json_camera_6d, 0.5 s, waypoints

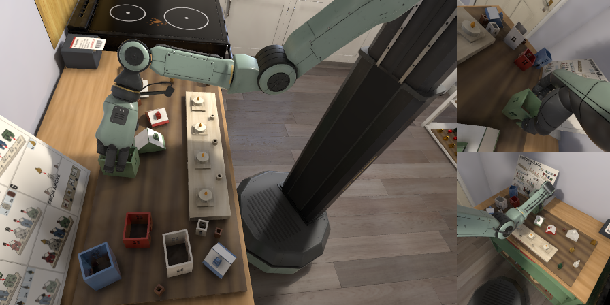R -293 9 715, -40 56 73, -2 79 -62, 52, tips 20 19 149, 31 89 150, 8 89 150, -13 50 71. Base. Camera 695, 15 -61 -78
{"arm": {"position": [-0.293, 0.009, 0.715], "rotation": [0.917, 0.262, 0.302, -0.021, 0.787, -0.617], "gripper": 0.052, "thumb": [0.020, 0.019, 0.149], "index": [0.031, 0.089, 0.150], "middle": [0.008, 0.089, 0.150], "ring": [-0.013, 0.050, 0.071]}, "base": [0.000, 0.000, 0.000]}

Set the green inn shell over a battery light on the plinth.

{"arm": {"position": [-0.279, -0.036, 0.662], "rotation": [0.915, 0.280, 0.291, -0.043, 0.784, -0.619], "gripper": 0.037, "thumb": [0.021, 0.029, 0.148], "index": [0.030, 0.083, 0.149], "middle": [0.008, 0.085, 0.149], "ring": [-0.013, 0.050, 0.069]}, "base": [0.000, 0.000, 0.000]}
